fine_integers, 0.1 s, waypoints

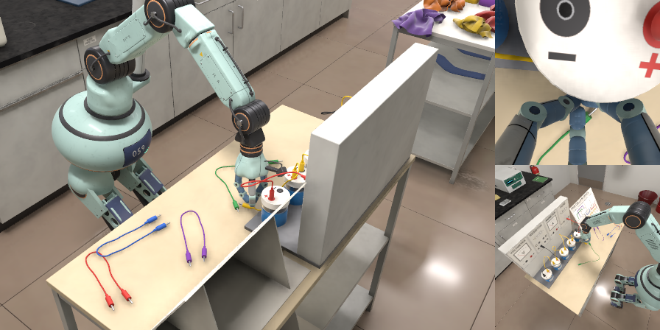R 548 -140 42, 9 -9 -99, -51 -86 3, 3, tips 0 -5 147, 10 6 147, -11 6 147. Base. Camera 1028 -1092 984, -37 70 -61, 88 48 2
54799,-13953,4162,29649,-8181,1725,346,0,-453,14688,1036,596,14664,-1097,642,14670,0,0,0

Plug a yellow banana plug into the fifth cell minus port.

54415,-13926,4279,29605,-8841,1947,2550,0,-1917,14677,1862,1062,14668,-1891,1094,14682,-22,-15,-1
